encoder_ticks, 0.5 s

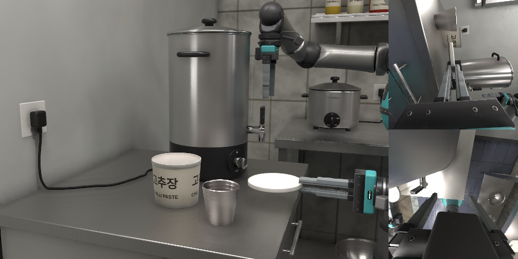R joints 91 9 -65 85 89 -115 75, 400 28 225, 0 0 -100, 0 -100 0, 80. L joints 31 94 -118 121 -93 -83 63, 258 360 57, 100 -6 -2, 2 0 100, 8. Torso joints 282. Camera 195 1197 319, 35 -92 -17, -94 -35 0
3082,2155,1307,3016,3057,740,2907,80,2403,3117,709,3419,994,1100,2770,8,282

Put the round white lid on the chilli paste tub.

3081,2154,1306,3015,3056,741,2907,80,2517,3323,877,3602,1162,1393,2735,0,283
